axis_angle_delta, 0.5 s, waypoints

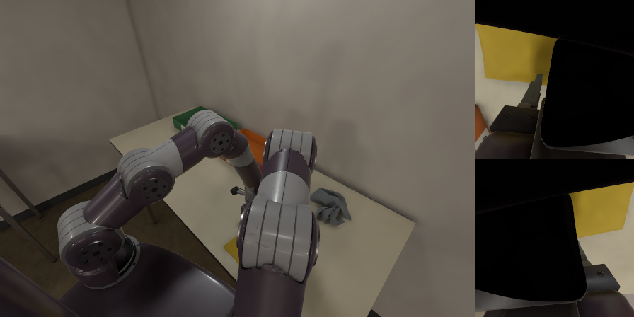R 417 -97 30, 0 0 -100, 95 -31 0, 48. L 452 6 30, -1 0 -100, -95 31 0, 48. Base. Camera -16 -210 760, 67 40 -62, 49 -87 -3

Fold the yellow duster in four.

right position: 0.0 0.0 -1.8; rotation: 0.00 0.05 -1.00 2.3
left position: 0.2 -0.4 -1.6; rotation: -0.14 -0.10 -0.99 2.3
